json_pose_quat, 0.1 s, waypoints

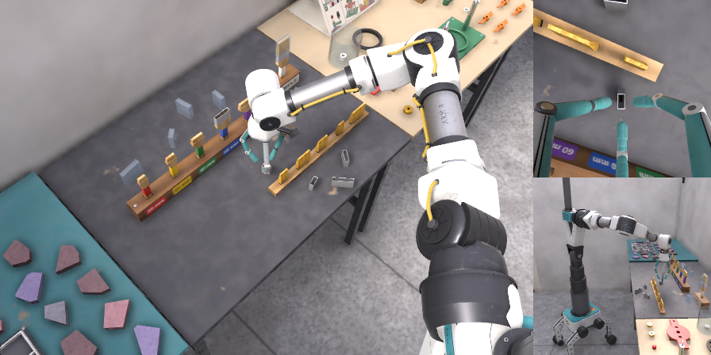R 385 -610 51, 0 0 -100, 73 68 0, 35, tips 0 -24 199, 21 12 199, -21 12 199. Base. Camera 307 160 1188, 5 -53 -84, -100 -10 0
{"arm": {"position": [0.385, -0.610, 0.051], "rotation": [0.003, -0.401, -0.916, -0.001], "gripper": 0.035, "thumb": [0.000, -0.024, 0.199], "index": [0.021, 0.012, 0.199], "middle": [-0.021, 0.012, 0.199]}, "base": [0.000, 0.000, 0.000]}

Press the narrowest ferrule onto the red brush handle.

{"arm": {"position": [0.384, -0.610, 0.033], "rotation": [0.002, -0.400, -0.916, 0.000]}, "base": [0.000, 0.000, 0.001]}
